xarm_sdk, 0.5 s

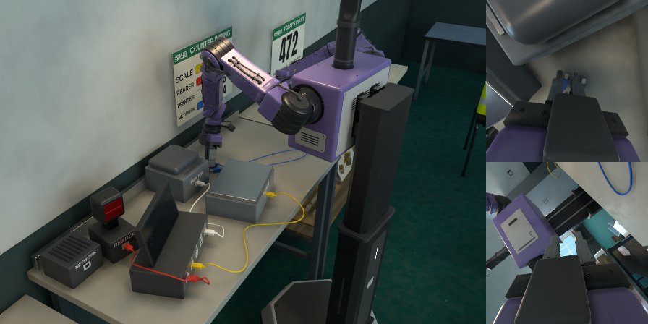R 351 -239 183, -76 60 -25, -7 -46 -89, 32. L 477 161 48, -7 22 -97, 90 -42 -16, 18. Base. Camera -597 1280 992, 54 -66 -52, -77 -63 1
right.set_servo_cartesian([351.4, -239.1, 183.1, -105.5, 23.0, 45.9])
right.set_gripper_position(293)
left.set_servo_cartesian([476.5, 161.1, 47.8, -170.7, -9.5, 63.5])
left.set_gripper_position(162)
base.move(0.0, 0.0, 0.0)

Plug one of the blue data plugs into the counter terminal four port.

right.set_servo_cartesian([351.7, -238.9, 183.1, -105.6, 22.9, 45.9])
left.set_servo_cartesian([475.7, 167.1, 18.9, -170.7, -9.5, 62.4])
